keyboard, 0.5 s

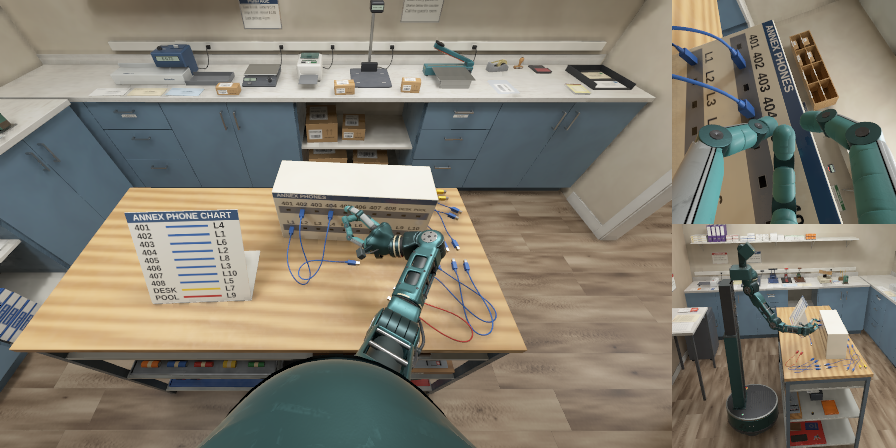R 41 575 516, -69 -7 72, 56 -68 48, 19, tips 0 -16 153, 23 13 153, 10 -6 134. Base. Head 0 50. Camera 775, 0 77 64, 100 0 0

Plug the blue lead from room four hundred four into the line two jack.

> f34 s11 k16 e2 j6
